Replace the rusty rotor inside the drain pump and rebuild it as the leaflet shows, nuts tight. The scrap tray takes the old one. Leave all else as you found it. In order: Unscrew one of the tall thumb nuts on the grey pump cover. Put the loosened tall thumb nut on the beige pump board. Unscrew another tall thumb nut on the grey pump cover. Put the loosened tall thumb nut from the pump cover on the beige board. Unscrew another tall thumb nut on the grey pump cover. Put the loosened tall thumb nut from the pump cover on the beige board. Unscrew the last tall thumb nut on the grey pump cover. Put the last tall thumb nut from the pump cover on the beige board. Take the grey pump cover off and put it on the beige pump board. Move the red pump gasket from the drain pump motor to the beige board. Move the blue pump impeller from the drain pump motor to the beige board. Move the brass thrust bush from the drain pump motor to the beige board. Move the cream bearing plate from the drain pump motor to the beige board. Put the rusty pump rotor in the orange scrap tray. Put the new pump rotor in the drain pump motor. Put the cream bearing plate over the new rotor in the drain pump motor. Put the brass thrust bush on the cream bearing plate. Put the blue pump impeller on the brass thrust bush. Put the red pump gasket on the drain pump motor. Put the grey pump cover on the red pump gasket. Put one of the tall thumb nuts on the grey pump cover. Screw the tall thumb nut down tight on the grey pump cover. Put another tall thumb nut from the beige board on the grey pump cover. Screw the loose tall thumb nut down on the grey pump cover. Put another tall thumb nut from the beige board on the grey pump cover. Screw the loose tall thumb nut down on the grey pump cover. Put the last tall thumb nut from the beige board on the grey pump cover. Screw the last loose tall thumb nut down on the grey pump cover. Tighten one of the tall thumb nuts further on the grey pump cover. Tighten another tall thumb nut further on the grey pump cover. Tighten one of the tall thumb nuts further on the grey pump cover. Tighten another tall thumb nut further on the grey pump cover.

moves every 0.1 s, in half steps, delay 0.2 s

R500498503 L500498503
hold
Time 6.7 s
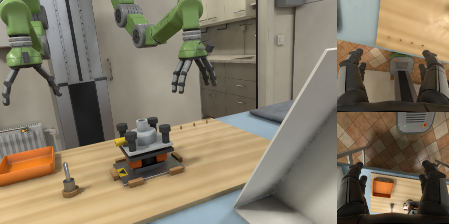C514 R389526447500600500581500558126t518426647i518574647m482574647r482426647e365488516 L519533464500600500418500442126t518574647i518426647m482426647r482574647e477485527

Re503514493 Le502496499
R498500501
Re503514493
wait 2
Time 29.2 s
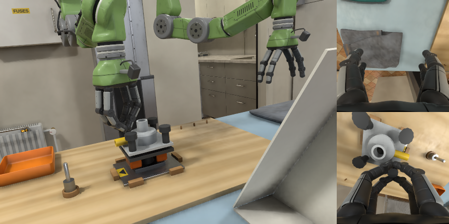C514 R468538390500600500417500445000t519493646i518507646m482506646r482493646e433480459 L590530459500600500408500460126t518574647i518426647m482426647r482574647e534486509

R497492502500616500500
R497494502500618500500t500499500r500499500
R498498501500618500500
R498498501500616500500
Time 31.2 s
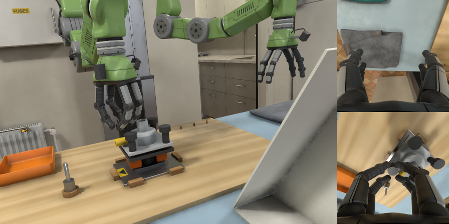C514 R468537390499600500575501434010t519487646i518513646m482513647r482487647e435500455 L591531459500600500408500460126t518574647i518426647m482426647r482574647e534486509

R498508501500616500500
R498508501500616500500
R498506501500598500500
R500502503500552500500
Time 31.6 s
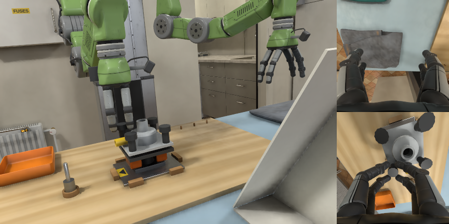C514 R468539390500600501496501400010t519487646i518513646m482513647r482487647e435504454 L591530459500600500408500460126t518574647i518426647m482426647r482574647e534486509

Re496482508
R498498504500502500500
R497498502
Re496480508
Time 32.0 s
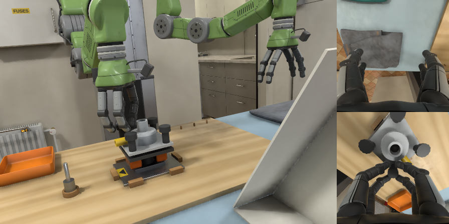C514 R468539390500600501472501404010t519487646i518513646m482513647r482487647e436505454 L591531459500600500408500460126t518574647i518426647m482426647r482574647e534486509

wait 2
Rt500504500i500496500m500495500r500505500
Rt500505500r500506500
Ri500495500m500495500
Rt500505500i500495500m500494500r500506500
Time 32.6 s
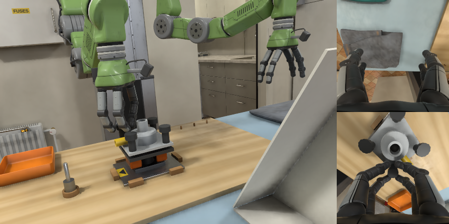C514 R468539390500600501473501404005t519490646i518511646m482511647r482490647e435505454 L591531459500600500408500460126t518574647i518426647m482426647r482574647e534486509

R498498501499492498500t500505500i500495500m500495500
R498498501499472498500t500502499i500497499m500496498r500504498
R497498502500446500500t500513493i500481490m500480489r500521489
R498498501500416500500t500521488i500470481m500469481r500532480
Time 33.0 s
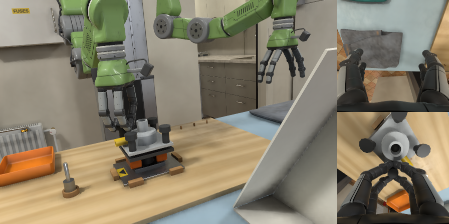C514 R468539390500600500482500402000t519494647i518507647m482507647r482493648e435505455 L590530459500600500408500460126t518574647i518426647m482426647r482574647e534486509

R498498501500394500500t500526484i500463474m500463474r500538473
R498498501500386500500t500528482i500461471m500461470r500540469
R498500501500386500500t500530479i500457466m500458466r500544464
R498498501500386500500t499532476i500454461m500455461r500547459
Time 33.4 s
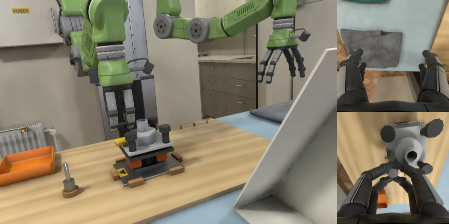C514 R468539390500600501553501415000t519497645i518506646m482504646r482495646e435502455 L590531459500600500408500460126t518574647i518426647m482426647r482574647e534486509

R500498503500386500500
R498498501500386500500
R498498501500384500500
R498498501499386498500
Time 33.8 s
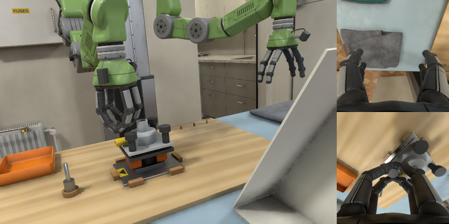C514 R468539390499600500599501486000t518497645i518506646m482504645r482495646e435499456 L590531459500600500408500460126t518574647i518426647m482426647r482574647e534486509

R498498501499386498500
R498498501500386500500
R498498501500386500500
R498498501500386500500
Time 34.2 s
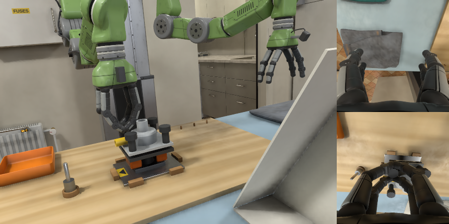C514 R468539390500600500574500567000t518497645i518506646m482504645r482495646e434496457 L590530459500600500408500460126t518574647i518426647m482426647r482574647e534486509

R498498501500386500500
R498498501500386500500r500546459
R498498501500386500500
R498498501499384498500
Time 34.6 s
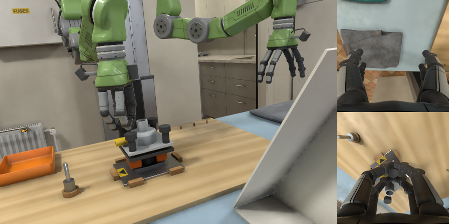C514 R468539390500600500497500600000t518497645i518506646m482504645r482495646e434492457 L591530459500600500408500460126t518574647i518426647m482426647r482574647e534486509

R498498501499386498500
R498498501500386500500
R497498502500386500500
R497498502499386498500
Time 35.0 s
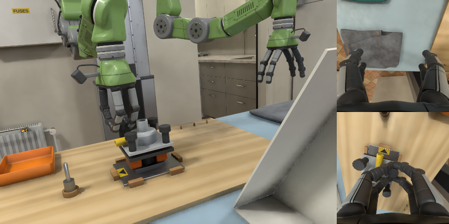C514 R468539390500600500415500553000t518497645i518506646m482504645r482495646e434489458 L590530459500600500408500460126t518574647i518426647m482426647r482574647e534486509

R498498501499386498500
R498498501500386500500
R498498501500384500500
R498498501499386498500
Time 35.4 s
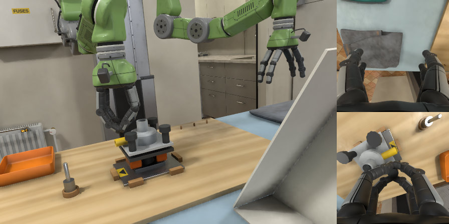C514 R468539390500600500405500469000t518497645i518506646m482504645r482495646e433485459 L590530459500600500408500460126t518574647i518426647m482426647r482574647e534486509

R498498501499404498500
R498498501500448500500
R498498501500484500500
Rt500528480i500458467m500459467r500543465
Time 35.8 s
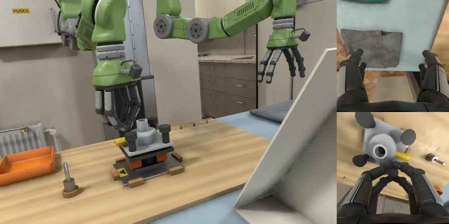C514 R468539390500600500435500424000t518497645i518506646m482504645r482495646e433482459 L590530459500600500408500460126t518574647i518426647m482426647r482574647e534486509

Rt500523486i500464476m500466476r500536475
R498498501500504500500t500521487i500466478m500467478r500535477
R498498501500510500500t500512493i500478488m500480488r500522487
R498496501500532500500t500497499i500497497m500499498r500502497
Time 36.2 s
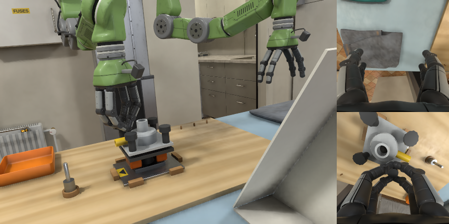C514 R468539390500600500435500424000t519497645i518506646m482504646r482495646e433482459 L590530459500600500408500460126t518574647i518426647m482426647r482574647e534486509

R498492501500572500500t500491501i500507500m500508501r500492500
R500490503500604500500t500492501m500508501
R498490501500616500500
R497492502500618500500
